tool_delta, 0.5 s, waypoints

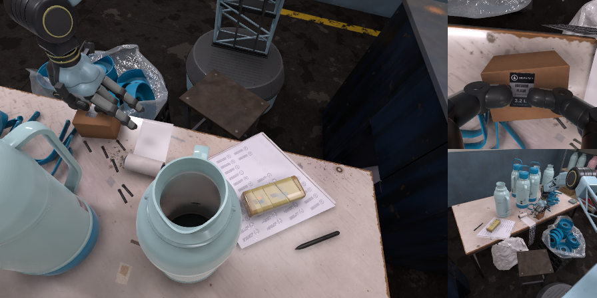R -295 567 438, 0 100 0, 99 0 -16, 15, tips 0 -23 155, 30 120 161, 0 16 155, -30 120 161. Camera 1237, 10 85 51, 99 -12 0

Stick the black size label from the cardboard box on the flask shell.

R500501501500500500494t500505503i500505496m500498505r500505496
